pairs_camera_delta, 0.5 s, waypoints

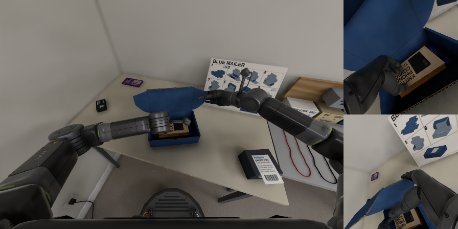R 151 -95 602, -94 2 33, 31 -29 90, 96, tips 15 -12 123, 21 106 124, 4 106 125, -12 108 121, -28 104 103. L -30 70 642, 1 63 77, 2 77 -63, 37, tips 14 -21 124, 21 -72 125, 4 -73 125, -13 -74 121, -28 -75 109. Base. Head 0 49. Camera 1410, 0 -65 -76

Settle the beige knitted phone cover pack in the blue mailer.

R: position x=-46 y=+19 z=-18 rotation rx=-0.2 ry=+6.1 rz=+7.6 thumb thumb_x=+0 thumb_y=+0 thumb_z=+0 index index_x=+0 index_y=+0 index_z=+0 middle middle_x=+0 middle_y=-1 middle_z=+0 ring ring_x=-1 ring_y=-3 ring_z=+1 little little_x=+0 little_y=+1 little_z=+0 | L: position x=-1 y=+7 z=+6 rotation rx=-0.1 ry=-0.4 rz=+0.3 grip=-1 thumb thumb_x=+2 thumb_y=+0 thumb_z=+0 index index_x=-1 index_y=+0 index_z=+0 middle middle_x=-1 middle_y=+1 middle_z=+0 ring ring_x=+0 ring_y=-1 ring_z=+0 little little_x=+0 little_y=+0 little_z=+0 | base forward=+0 left=+0 turn_left=+0.0 | head pan=+0.1 tilt=+0.0
